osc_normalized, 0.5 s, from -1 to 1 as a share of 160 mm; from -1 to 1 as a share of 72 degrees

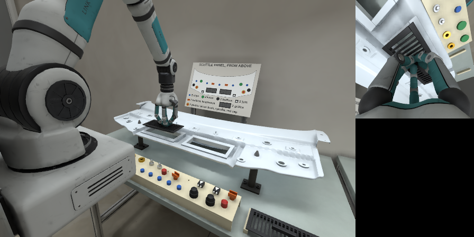R 545 79 203, 0 0 -100, 1 100 0, 9, tips 0 -7 144, 11 -3 145, 11 11 143, -11 10 144, -10 -3 145. Base. Camera -66 -357 485, 80 50 -33, 53 -85 1

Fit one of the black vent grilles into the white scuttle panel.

[0.003, 0.001, -0.043, 0.010, -0.010, 0.007, 0.79, 0.000, 0.006, -0.004, -0.007, -0.008, -0.006, -0.007, 0.007, 0.000, 0.006, 0.006, 0.000, 0.000, -0.008, -0.006, 0.000, 0.000, 0.000]
